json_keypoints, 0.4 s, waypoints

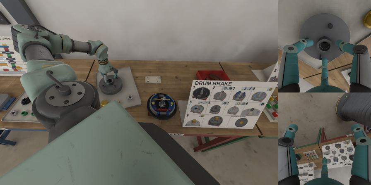R 363 -404 460, 0 0 -100, 0 100 0, 142, tips 0 -82 147, 71 41 147, -71 41 147. L 282 613 88, 1 0 -100, -68 -73 0, 68, tips 0 42 147, 36 -21 147, -37 -21 147. Base. Head 48 54. Camera 73 55 683, 39 44 -81, 74 -67 0
{"right": {"points": [362.9, -404.5, 579.8, 362.7, -485.5, 459.8, 363.0, -323.4, 459.8], "thumb": [0.0, -81.8, 146.7], "index": [70.7, 40.8, 146.7], "middle": [-70.8, 40.8, 146.7]}, "left": {"points": [281.8, 612.8, 208.3, 252.5, 580.4, 88.1, 312.5, 644.8, 88.4], "thumb": [0.0, 41.8, 147.0], "index": [36.5, -20.9, 146.7], "middle": [-36.5, -21.1, 146.8]}, "base": [0.0, 0.0, 0.000], "head": [0.836, 0.942]}

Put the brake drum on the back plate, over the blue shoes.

{"right": {"points": [362.9, -404.4, 579.8, 362.7, -485.3, 459.7, 363.0, -323.2, 460.0], "index": [70.7, 40.7, 146.8], "middle": [-70.7, 40.7, 146.8]}, "left": {"points": [282.4, 612.1, 180.6, 253.2, 579.6, 60.5, 313.2, 644.1, 60.8], "thumb": [0.0, 42.1, 146.5], "index": [36.4, -21.2, 146.1], "middle": [-36.3, -21.4, 146.2]}}
